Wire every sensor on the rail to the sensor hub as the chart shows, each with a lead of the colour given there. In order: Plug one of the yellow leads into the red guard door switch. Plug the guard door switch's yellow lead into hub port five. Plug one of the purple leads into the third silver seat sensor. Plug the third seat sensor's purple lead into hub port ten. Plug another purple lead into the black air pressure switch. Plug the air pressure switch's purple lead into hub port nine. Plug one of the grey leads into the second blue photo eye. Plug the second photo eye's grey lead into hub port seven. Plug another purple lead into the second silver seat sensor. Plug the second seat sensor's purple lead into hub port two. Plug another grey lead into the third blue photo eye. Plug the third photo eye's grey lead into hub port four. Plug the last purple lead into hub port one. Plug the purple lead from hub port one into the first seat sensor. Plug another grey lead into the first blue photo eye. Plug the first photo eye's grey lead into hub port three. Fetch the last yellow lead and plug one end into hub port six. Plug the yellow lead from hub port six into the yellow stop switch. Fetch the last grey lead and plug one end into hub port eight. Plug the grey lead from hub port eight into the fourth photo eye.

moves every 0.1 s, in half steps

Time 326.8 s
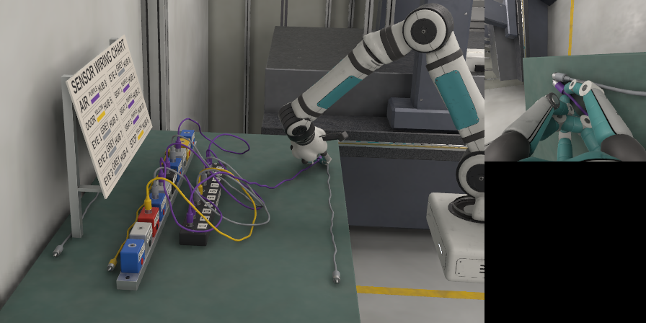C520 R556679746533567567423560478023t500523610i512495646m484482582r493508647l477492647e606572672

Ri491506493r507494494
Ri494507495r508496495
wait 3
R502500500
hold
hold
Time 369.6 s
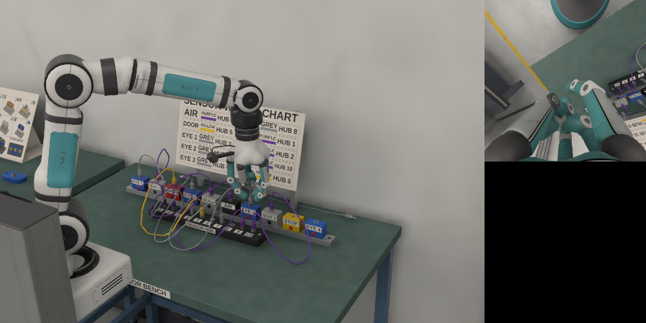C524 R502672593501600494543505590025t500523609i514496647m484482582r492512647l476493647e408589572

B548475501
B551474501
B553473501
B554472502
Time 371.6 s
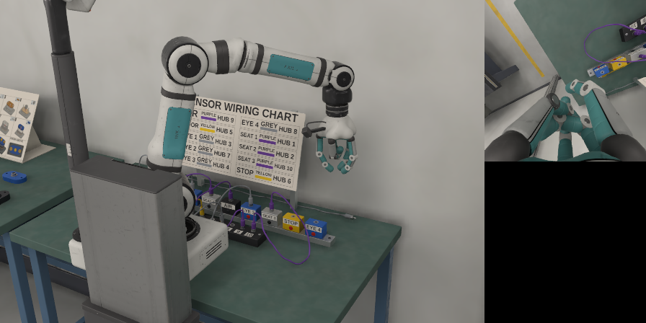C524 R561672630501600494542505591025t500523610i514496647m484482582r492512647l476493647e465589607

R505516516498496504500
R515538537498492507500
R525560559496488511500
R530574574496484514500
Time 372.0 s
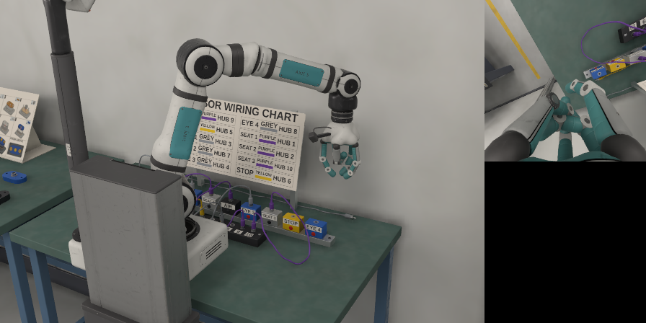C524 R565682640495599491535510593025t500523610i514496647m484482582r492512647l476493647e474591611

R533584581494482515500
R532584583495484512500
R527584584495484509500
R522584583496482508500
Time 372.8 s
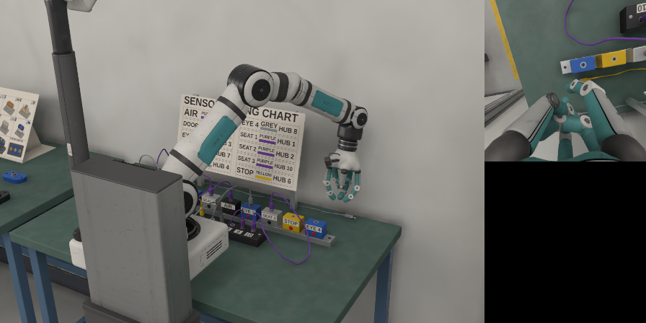C524 R570720677482596479506522597025t500523610i514496647m484482581r492512647l476493647e504615637

R460562564497486505500
R461550550498492504500
R470534533501496502500
R480522519
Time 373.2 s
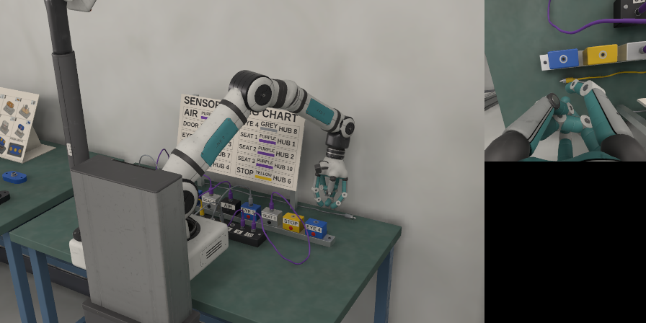C524 R562730687481595476500524597025t500523609i514496647m484482582r492512647l476493647e505621645

R489508509
R495502504500500500500
hold
hold
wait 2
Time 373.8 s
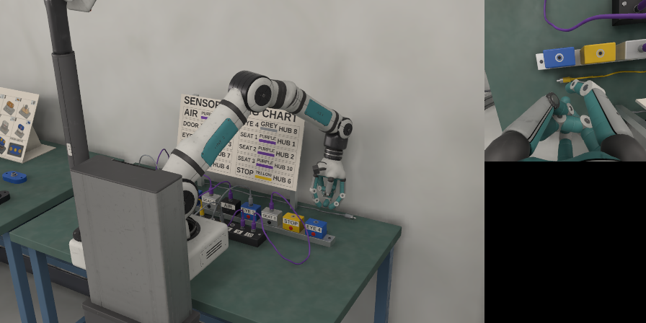C524 R561731688481595476500524597025t500523610i514496647m484482581r492512647l476493647e504622646

hold
R497498497
hold
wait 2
Ri504499500r497503500
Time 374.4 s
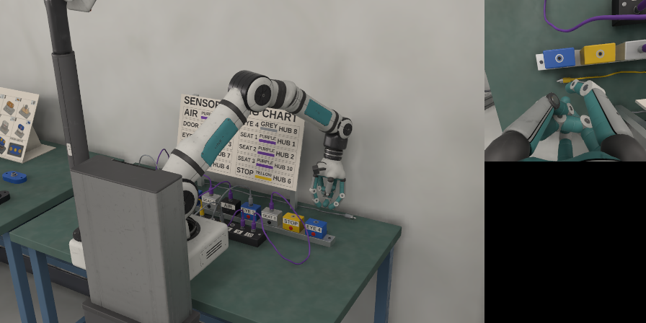C524 R561731688481595476500524597025t500523610i514496647m484482582r492512647l476493647e504622646

hold
hold
hold
hold
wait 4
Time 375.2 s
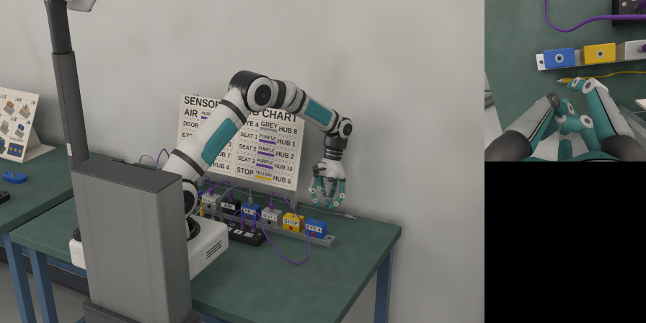C524 R561731688481595476500524597027t500523610i517495647m484482582r489515647l476493647e504622646

R498526494
R495556491
R494576489
R494580489
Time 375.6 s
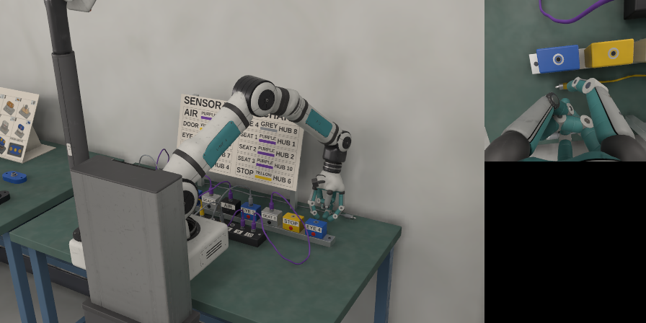C524 R560744686480595476500524597027t500523610i517495647m484482582r489515647l476493647e507626648

R495566491
R496544495
R499520498
hold
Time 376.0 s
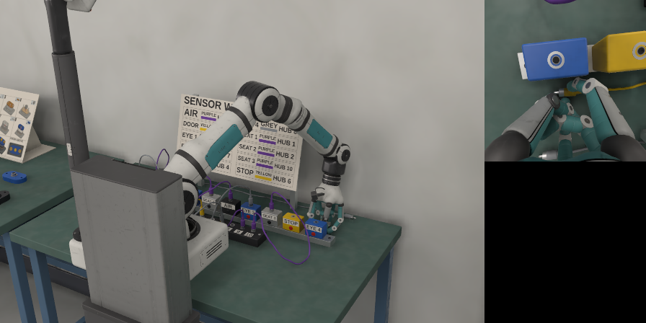C524 R560752686481595476500524597026t500523610i517495647m484482582r490513646l477492646e509630650

Rr498502502
Rr497504503
Ri493502500r499502503
Ri486504492r501499501l499501501
Ri486504492r508489493
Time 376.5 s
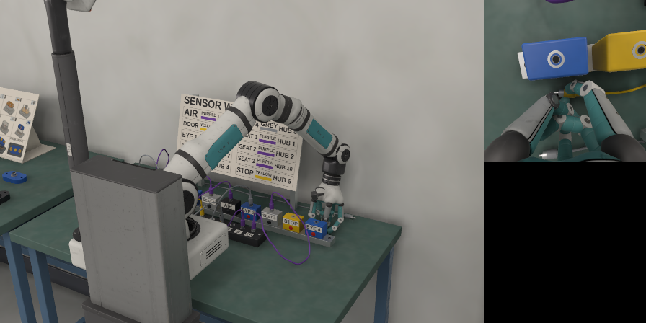C524 R560752686481595477500524597025t500523610i510496644m484482582r491512646l477493647e509630650

Ri487504492r508489492
Ri487505491
Ri488507491l499500501
Rr508493494l498499501
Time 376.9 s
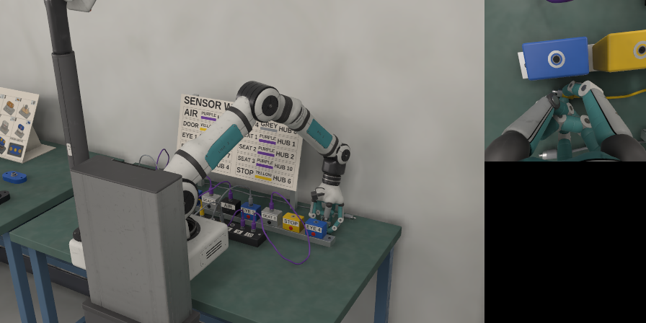C524 R560752686481595476500524597024t500523610i508495643m484482582r491508645l477493647e509630650

hold
Rl497499500
hold
hold
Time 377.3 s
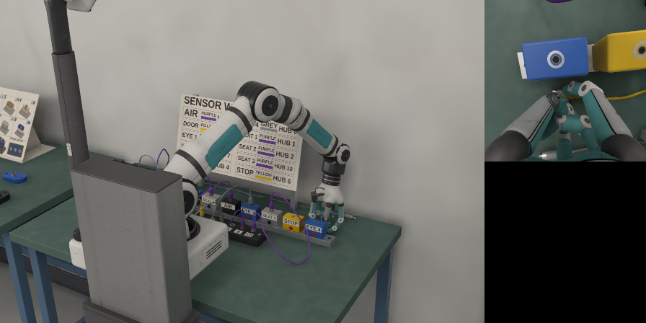C524 R560752686481595476500524597024t500523610i508495643m484482581r491508645l477492646e509630650

Rl500500501
Rl501500502
R497494497
R497472497
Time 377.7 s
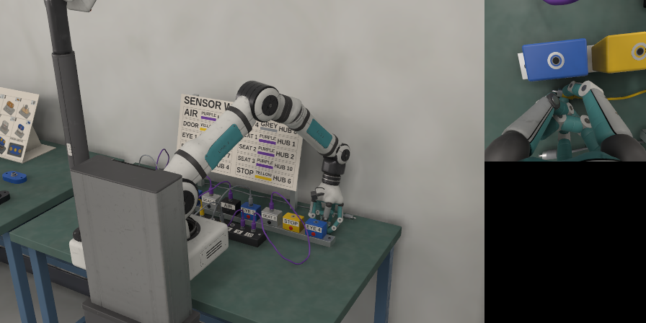C524 R560751685481595476500524597024t500523609i508495643m484482582r491508645l477492648e509630649

R499444498503500497500
R500410497506500492500
R502386493510502487500
R519378482516506482500
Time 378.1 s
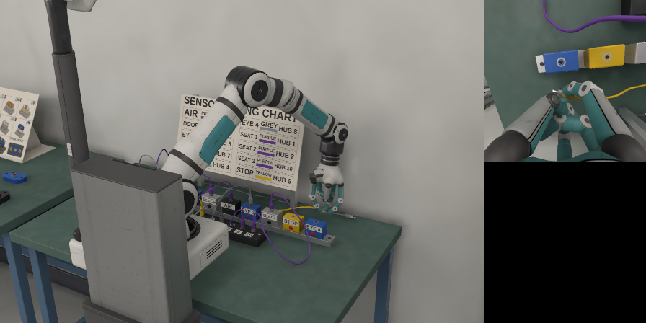C524 R561731685488598483502518598024t500523610i508496643m484482581r490508645l477492648e502618644

R536384471519508479500
R551392461521512475500
R560398456521514472500
R566402451520514471500
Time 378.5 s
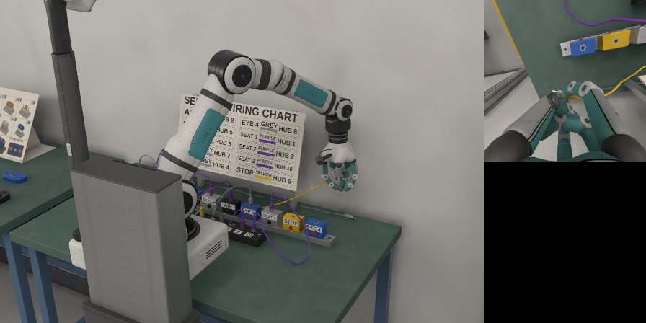C524 R573708677507600499513500599024t500523609i508496643m484482582r490508645l477492648e492603630

R568406450520514468500
R568406450521514465500
R566404451519514464500
R563404454516512463500
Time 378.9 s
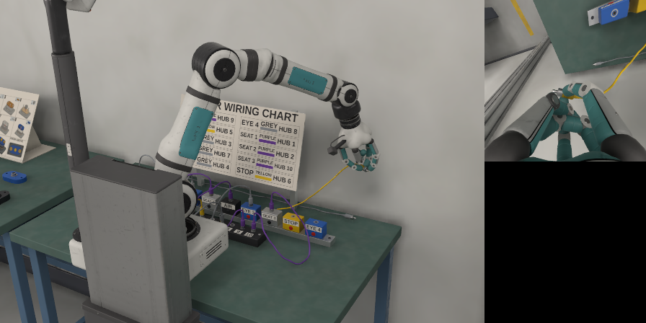C524 R589687667533594512521481596024t500523610i508496643m484482582r490508645l477492648e483596618

R561402455516512463500
R560400456516512463500
R558398457516510463500
R557396459515510465500
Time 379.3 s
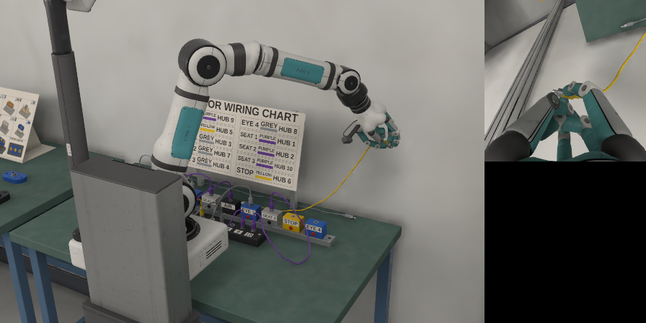C524 R603665658558579519521463591024t500523609i508496643m484482582r490508645l477492648e475592612

R555396460512510467500
R554396461510508468500
R552396463509508470500
R551394458508510472500
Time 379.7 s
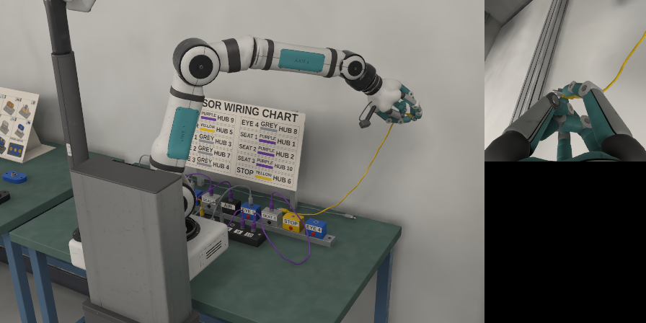C524 R616641649575563520517452586024t500523610i508496643m484482582r490508645l477492648e472591609

R547396456508510475500
R538412458506508482500
R526426463504508486500
R519436464504508489500
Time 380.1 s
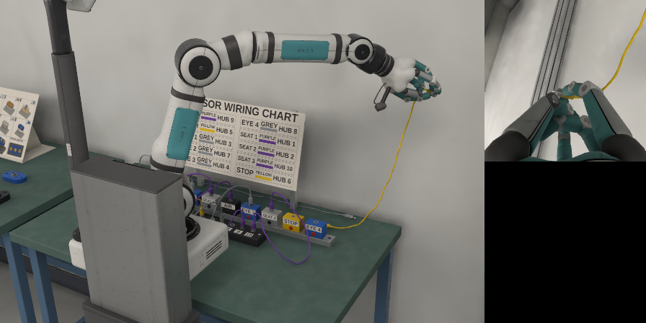C524 R624623641584552517516447583024t500523610i508496643m484482582r490508645l477492648e472591607

R514440463502508493500
R504446461501506494500
R494454461500506497500
R480458457500508500500
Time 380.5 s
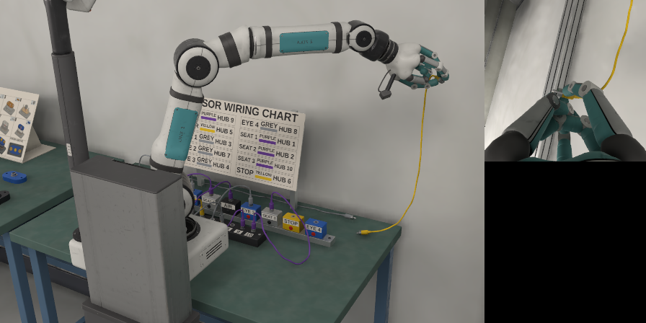C524 R625612632586550513519446582024t500523610i508496643m484482582r490508645l477492648e472590606

R466462453500508503500
R437466445500508510500
R412472437498510517500
R395478438498510523500
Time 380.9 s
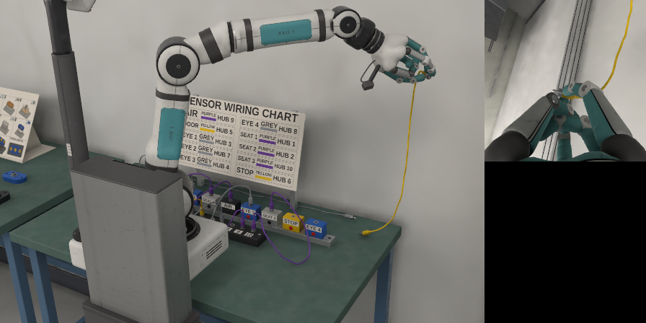C524 R613606621583555508527447581024t500523610i508496643m484482581r490508645l477492648e461588604

R389482443499510527500
R389484449498510530500
R392486454498508533500
R406490461498508530500
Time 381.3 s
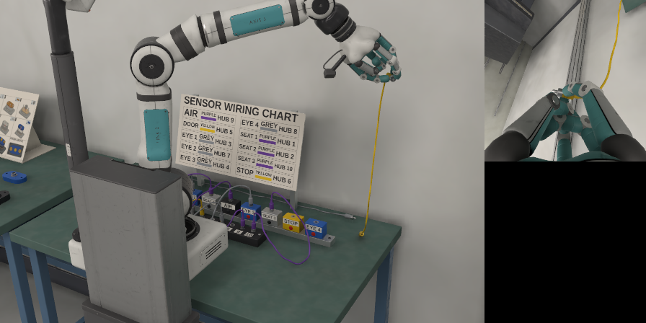C524 R586603609569573502544456579024t500523609i508496643m484482582r490508645l477492648e447588602

R421492469500506526500
R444496479499506521500
R463498486499504514500
R482498494
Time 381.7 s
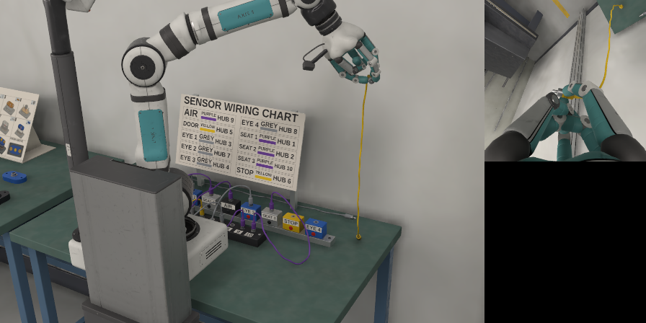C524 R574602605559580500551462577024t500523610i508496643m484482581r490508645l477492648e442588602

R495498497500500503500
hold
hold
hold
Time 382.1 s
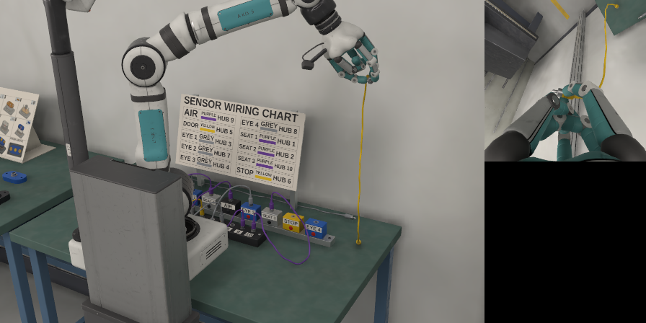C524 R574602604559581500552463577024t500523609i508496643m484482582r490508645l477492648e443588602

R500500500
R500502500
R501502502
hold
